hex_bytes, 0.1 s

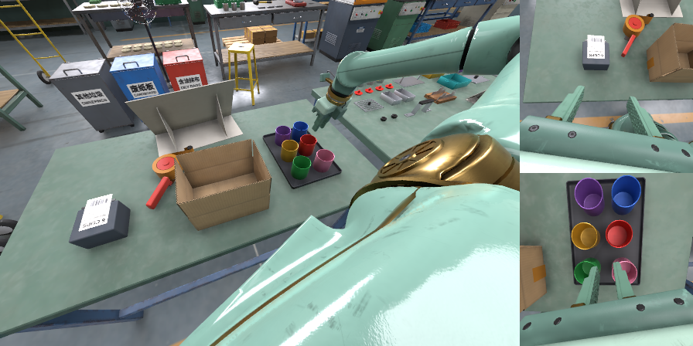R 215 391 525, -12 97 19, 84 0 54, 24. L -441 273 15, -7 82 57, 99 0 13, 70. Base. Head -42 52. Camera 1358, 0 79 62, 100 0 0

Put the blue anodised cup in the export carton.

92386F83681E7D379CC908008008008008008005D4800800800800800
